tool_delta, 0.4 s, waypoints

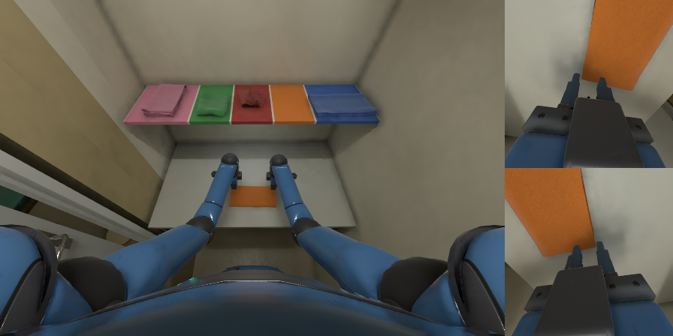R 117 821 472, 0 100 6, 3 -6 100, 30. L -100 816 475, 0 100 6, -3 6 -100, 35. Base. Head 0 54. Camera 1694, 0 81 58, 100 0 0

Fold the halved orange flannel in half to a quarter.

R507491489499499500524 L485508480506500497501 B500500500
